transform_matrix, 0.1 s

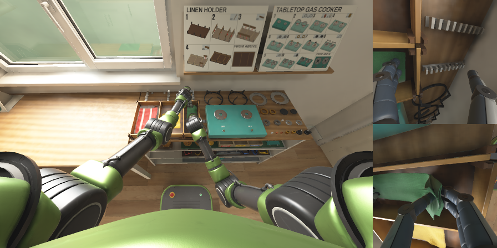R 568 -42 822, 23 2 -97, -97 1 -23, 0, tips 0 -4 146, 12 8 147, -12 8 148. L 825 -30 839, 39 -20 -90, 92 8 38, 126, tips 0 75 145, 12 -75 146, -12 -75 146. Base. Head 0 58. Camera 102 -1 1596, 53 0 -85, 0 -100 0
right matrix: -0.005 -0.973 0.231 0.568 -1.000 0.009 0.016 -0.042 -0.018 -0.231 -0.973 0.822; gripper: 0.000; thumb: 0.000 -0.004 0.146; index: 0.012 0.008 0.147; middle: -0.012 0.008 0.148
left matrix: 0.005 0.919 0.393 0.825 0.975 0.083 -0.205 -0.030 -0.221 0.384 -0.896 0.839; gripper: 0.126; thumb: 0.000 0.075 0.145; index: 0.012 -0.075 0.146; middle: -0.012 -0.075 0.146
base: 0.000 0.000 0.000
head: -0.001 1.013

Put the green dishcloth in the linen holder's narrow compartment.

right matrix: -0.006 -0.974 0.227 0.570 -1.000 0.009 0.015 -0.042 -0.017 -0.227 -0.974 0.822; thumb: 0.000 0.027 0.125; index: 0.012 -0.018 0.133; middle: -0.012 -0.018 0.133
left matrix: 0.007 0.915 0.404 0.826 0.976 0.082 -0.204 -0.028 -0.220 0.396 -0.892 0.841; index: 0.012 -0.068 0.149; middle: -0.012 -0.074 0.146
